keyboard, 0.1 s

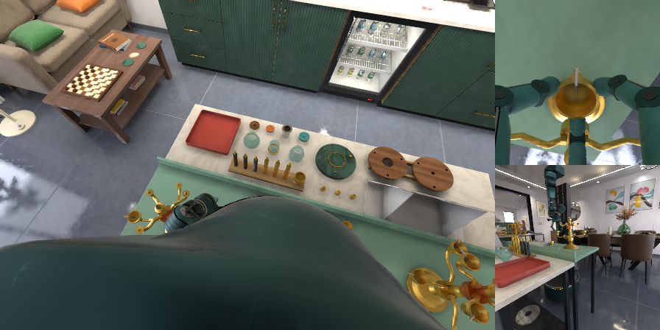R -146 793 193, -3 100 2, -47 1 -88, 40, tips 0 -29 152, 23 13 152, -25 14 152. Base. Camera 1719, 0 89 46, 100 0 0

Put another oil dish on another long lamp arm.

> f1 x15
